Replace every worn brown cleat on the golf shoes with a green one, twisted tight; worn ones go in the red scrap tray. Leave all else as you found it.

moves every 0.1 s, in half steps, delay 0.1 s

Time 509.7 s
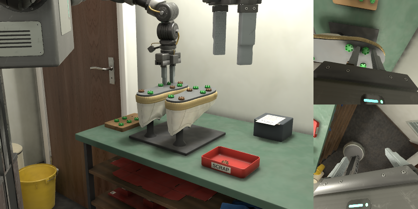C515 R530520390500600500514500401110e480420363 L511577614500600499572500570034e459478628

L502480499
L512466503
L529460507
L545468509
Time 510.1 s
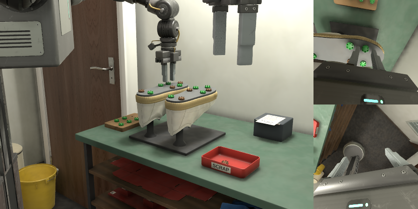C515 R530521390500600500514500401110e480420363 L512574614500600499572500570034e459477628

L555484510
L553498509
L540504506
L522504503
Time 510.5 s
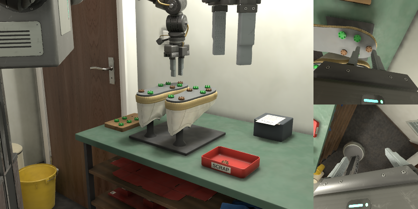C515 R530521390500600500514500401110e480420363 L520570616500600499572500570034e466475623

hold
hold
hold
hold
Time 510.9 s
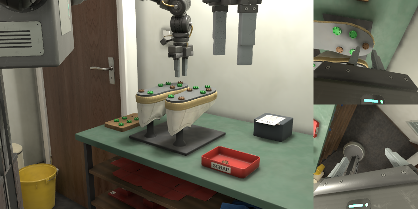C515 R530521390500600500514500401110e480420363 L524570616500600499572500570034e469475622

hold
hold
L500514502
L498528501
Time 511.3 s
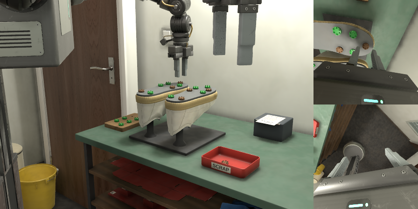C515 R530521390500600500514500401110e480420363 L525570616500600499572500570034e469475622

L498538501
L500534502
L500524500
L500512500
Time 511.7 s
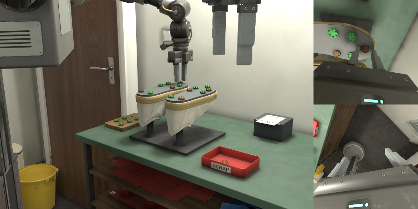C515 R530521390500600500514500401110e480420363 L524576617500600499572500570034e470479621

hold
hold
L498500500500500500466
hold
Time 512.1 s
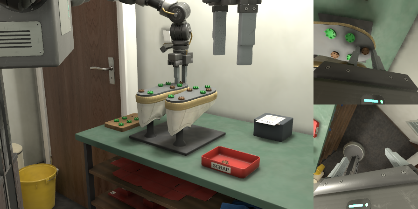C515 R530521390500600500514500401110e480420363 L524578617500600499572500570034e470480621

L500500500
hold
hold
hold
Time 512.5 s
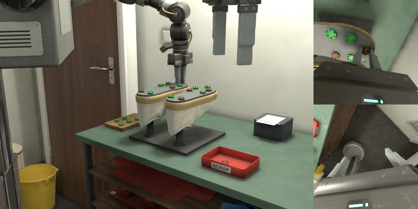C515 R530521390500600500514500401110e480420363 L524578616500600499572500570021e470480621

L502498500500494498500
L502498500502470500500
L502498500502442500500
L502498500500410500500
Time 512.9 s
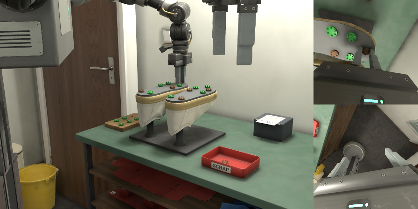C515 R530521390500600500514500401110e480420363 L524578616500600500563500578021e470480621

L502500500500390498500
L500500500500380498500e495512503
Re502498500 L500500502500380500500
L500500500500380500500e497514503
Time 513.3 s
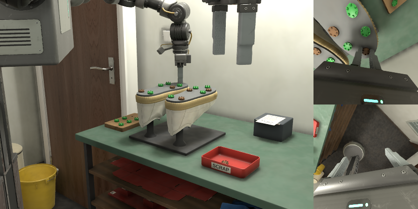C515 R530520390500600500514500401110e481419363 L524578616501600500493500600021e469483622

L500500500502380500500
L500500500500382500500
L500500500500380500500e500510500
L500500500500380500500e502498499
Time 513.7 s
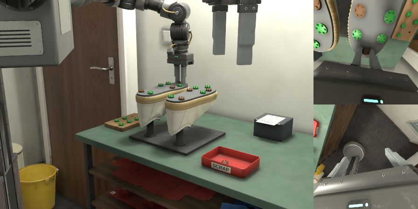C515 R530520390500600500514500401110e481420363 L524578616501600500422500563021e468486623

L500502500500380502500
L500502500500380502500e507500498
L500502500500380500500
L500502500500380500500e504496501
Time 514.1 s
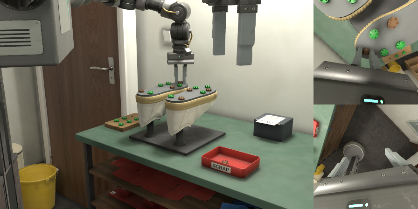C515 R530521390500600500514500401110e481419363 L524578616500600501401500485021e468487622

L500502500498384500500
L500500500500410500500e504496501
L502494500500438500500
L502478499498470500500e500480502
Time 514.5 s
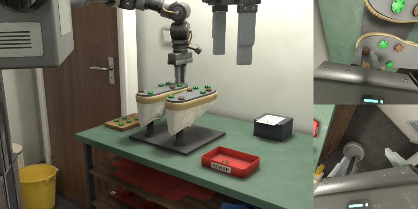C515 R530520390500600500514500401110e480420363 L524577616500600501435500424021e468486622

L504458491499488498500e494466507
L511446466499496496500e500452500
L518450435499498496500e516458487
L529458408499498496500
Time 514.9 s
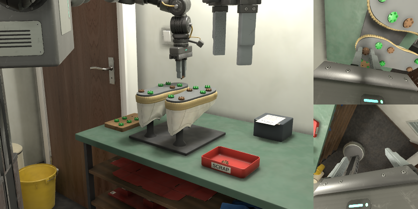C515 R530520390500600500514500401110e481420363 L526570612502600500443501418021e468481623

L535474393499498496500e541478469
L538486388499498496500e552476457
L538494388
L534502389499498496500
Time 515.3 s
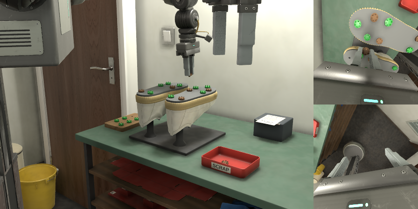C515 R530521390500600500514500401110e481419363 L533565592505600500444503417021e476475616

L536506387497498495500
L536514387497498495500
L536520387497498495500e558512434
L535530391499498496500
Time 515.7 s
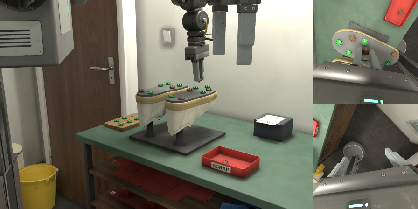C515 R530520390500600500514500401110e481420363 L540567569508600499445503417021e487476605

L535538393500498494500
L534548397
L531554403498498493500
L530562406
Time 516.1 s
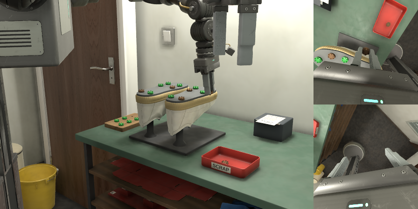C515 R530521390500600500514500401110e481420363 L547575548511599498446504416021e498481591

L529568410498498493500
L528576414
L527578418500498494500
L526582422500498494500
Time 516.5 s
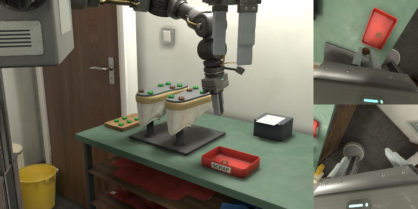C515 R530521390500600500514500401110e481420363 L553589530514599497447505415021e505493575

L525586424498498493500
L523582432
L521576439500498494500
L516556454
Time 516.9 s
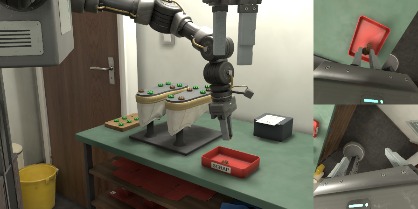C515 R530521390500600500514500401110e481420363 L558605515517599496449506414021e507506557

L509536471499500496500
L505516489499500498500
L500506498
hold
